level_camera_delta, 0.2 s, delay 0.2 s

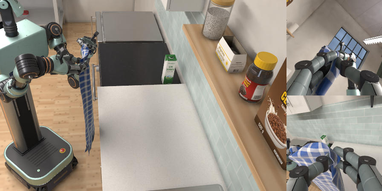R -184 716 937, 71 34 62, 59 19 -79, 0, tips 0 -8 146, 12 6 148, -12 5 147. L -201 750 1113, 8 -50 -86, -83 -51 23, 0, tips 0 7 146, 12 -3 148, -12 -4 146. Camera 2194, 6 68 73, 100 -9 0

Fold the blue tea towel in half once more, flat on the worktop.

R500505500500500500500t500519490i500484493m500485493 L500505500t500482491i500516492m500511494
